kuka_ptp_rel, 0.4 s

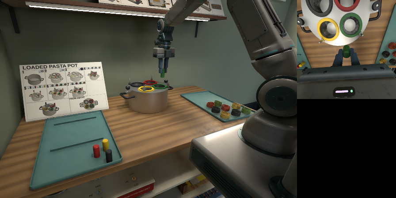R joints -18 28 -13 91 7 62 0, 590 79 1128, 0 0 -100, 5 -100 0, 20. Torso joints 615. Base. Camera -141 531 1308, 83 -42 -38, -44 -90 2

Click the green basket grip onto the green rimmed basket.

PTP_REL {A1 4.74, A2 4.97, A3 -2.30, A4 -4.18, A5 2.80, A6 -0.08, A7 -5.14}
GRIP(0.0)
